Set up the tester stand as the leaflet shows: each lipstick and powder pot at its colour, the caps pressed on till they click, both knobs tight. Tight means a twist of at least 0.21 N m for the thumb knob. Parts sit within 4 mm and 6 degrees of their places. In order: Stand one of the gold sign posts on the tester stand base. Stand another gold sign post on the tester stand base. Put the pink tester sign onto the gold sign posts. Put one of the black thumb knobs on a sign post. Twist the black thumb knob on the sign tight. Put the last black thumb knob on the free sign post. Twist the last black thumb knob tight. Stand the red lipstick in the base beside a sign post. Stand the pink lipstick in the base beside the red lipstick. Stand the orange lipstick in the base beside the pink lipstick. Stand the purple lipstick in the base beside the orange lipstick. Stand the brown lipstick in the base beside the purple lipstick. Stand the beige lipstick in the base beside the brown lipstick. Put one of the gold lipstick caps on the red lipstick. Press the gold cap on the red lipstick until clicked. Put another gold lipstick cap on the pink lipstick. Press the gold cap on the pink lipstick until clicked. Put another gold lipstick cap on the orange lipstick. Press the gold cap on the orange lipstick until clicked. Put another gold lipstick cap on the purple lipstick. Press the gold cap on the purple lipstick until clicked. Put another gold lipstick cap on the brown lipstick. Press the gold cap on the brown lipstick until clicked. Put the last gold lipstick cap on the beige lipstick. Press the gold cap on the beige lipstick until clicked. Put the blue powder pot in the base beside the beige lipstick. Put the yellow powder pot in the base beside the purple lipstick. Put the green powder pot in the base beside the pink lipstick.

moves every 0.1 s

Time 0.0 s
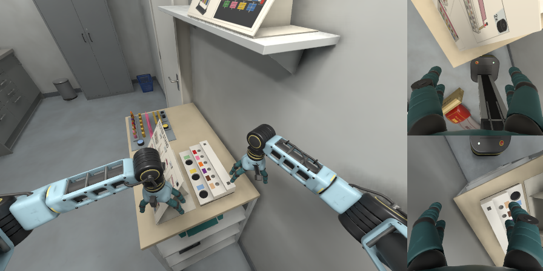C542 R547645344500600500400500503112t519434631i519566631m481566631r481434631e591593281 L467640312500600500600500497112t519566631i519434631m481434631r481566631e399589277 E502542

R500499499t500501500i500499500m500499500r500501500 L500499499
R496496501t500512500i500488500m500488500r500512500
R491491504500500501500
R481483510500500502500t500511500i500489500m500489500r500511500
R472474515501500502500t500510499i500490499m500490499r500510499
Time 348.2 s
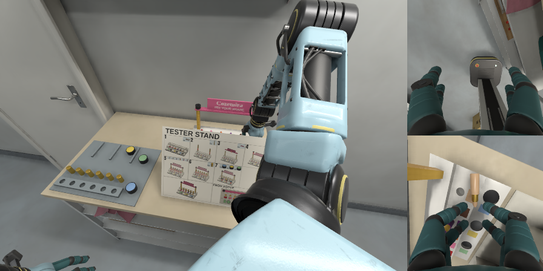C545 R555643380499599514521514403025t519480631i519521631m481521631r481480631e552522335 L414639253500600500563500577112t519566631i519434631m481434631r481566631e400588178 E450545

R500526504501501500500
R500522503
R500517501
R500511500
R500506499
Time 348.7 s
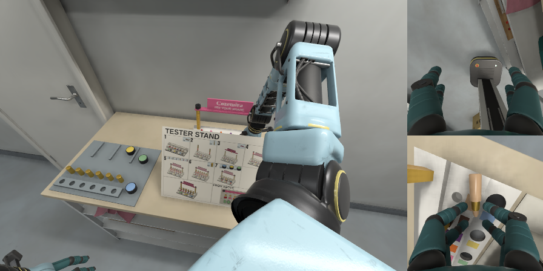C545 R555652382499599514521514403025t519480631i519521631m481521631r481480631e552530338 L414639253500600500563500577112t519566631i519434631m481434631r481566631e400588177 E450545

hold
R500500499
hold
hold
R500500499t500505500i500489500m500490500r500510500
R501501499
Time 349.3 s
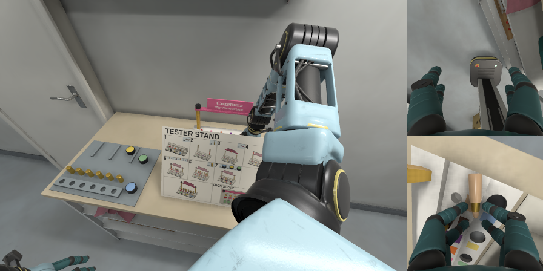C545 R555653382499599515521514403019t519482631i519517631m481517631r481483631e552530339 L414639253500600500563500577112t519566631i519434631m481434631r481566631e400588178 E450545

Rt500505500i500495500m500493500r500504500
Rt500505500i500496500m500495500r500504500
Rt500502499i500497499m500498499r500502499
Rt500503498i500492497m500494498r500507498
hold
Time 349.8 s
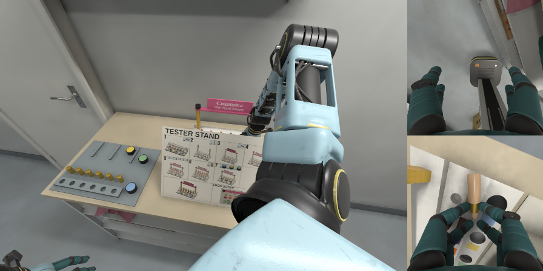C545 R555654382499599515521514403011t519485631i519512631m481509630r481490630e552531339 L414639253500600500563500577112t519566631i519434631m481434631r481566631e400588178 E450545

Rt500504499i500492497m500495498r500505498
hold
Rt500505499
hold
hold
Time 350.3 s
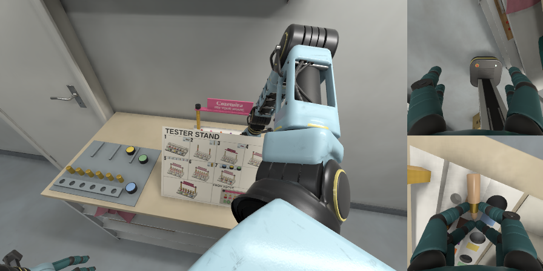C545 R555654382499599515521514403011t519485631i519512631m481507629r481493629e552531339 L414639253500600500563500577112t519566631i519434631m481434631r481566631e400588177 E450545

R500496498
R500494498
R500490498
R500488498
R501488499
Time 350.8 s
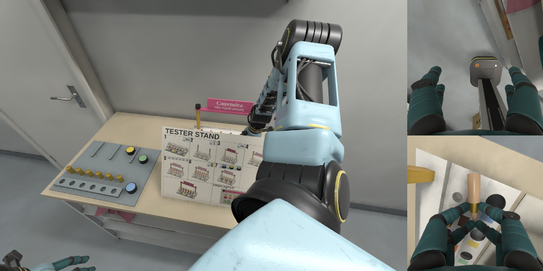C545 R555651382499599515521515403011t519485631i519512631m481507629r481493629e552529338 L414639253500600500563500577112t519566631i519434631m481434631r481566631e400588177 E450545

R500489499
hold
hold
R500498499
R500498499
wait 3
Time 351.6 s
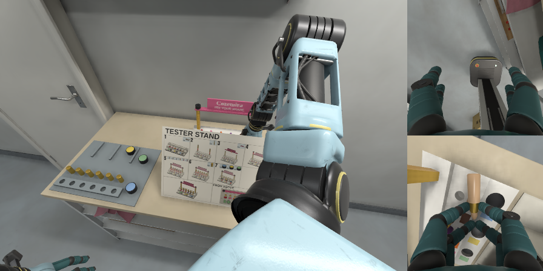C545 R555649382499599515521514403011t519485631i519512631m481507629r481493629e552527337 L414639253500600500563500577112t519566631i519434631m481434631r481566631e400588178 E450545

R501495498498501503500
R502491498497502507500
R504485498494504512500
R505481497493506516500
R505478497491507520500
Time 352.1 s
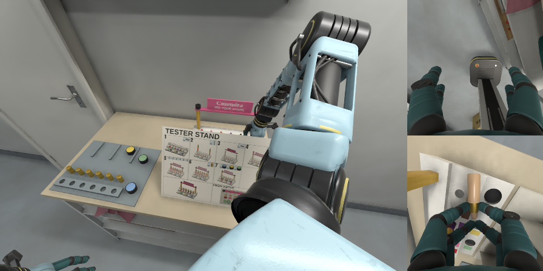C545 R556644381486599508514510402011t519485631i519512631m481507629r481493629e560526334 L414639253500600500563500577112t519566631i519434631m481434631r481566631e400588177 E450545

R504479497491508522500
R504482499492508523500
R503486501493508523500
R503489503495508523500
R503492504496508524500
